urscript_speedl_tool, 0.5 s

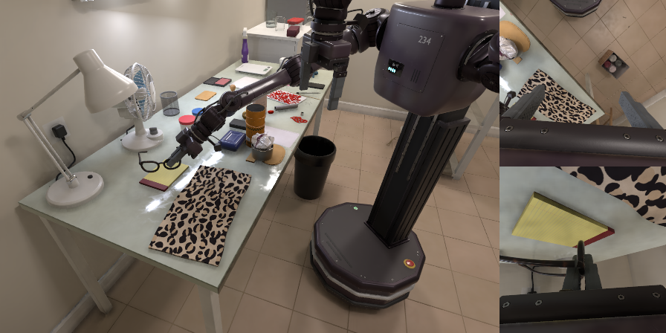R -265 562 764, -71 64 -29, 37 0 -93, 5. L 158 254 614, 0 100 0, 37 0 -93, 110. Camera 631, 0 60 80, 100 -1 0

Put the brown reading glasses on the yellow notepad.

speedl(in_tool([0.000, -0.002, -0.003, 0.00, 0.00, 0.00]), a=5) # right
rq_move(255) # right
speedl(in_tool([0.001, 0.000, 0.000, 0.00, 0.00, 0.00]), a=5) # left
rq_move(0) # left
